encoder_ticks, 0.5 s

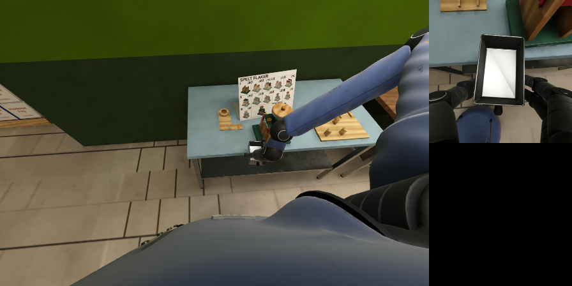R joints 93 53 -146 133 -38 -56 -104, 496 -352 79, 38 -11 -92, -26 -97 1, 84, tips 0 -55 177, 15 51 178, -15 51 178. Torso joints 926. Base. Camera 125 -22 894, 53 -11 -84, -20 -98 0
3102,2648,385,3560,1615,1416,867,84,0,-55,177,15,51,178,-15,51,178,926,0,0,2048

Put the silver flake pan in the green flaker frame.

3103,2856,387,3545,1779,1479,472,69,0,-26,172,15,26,174,-15,27,175,924,0,0,2048
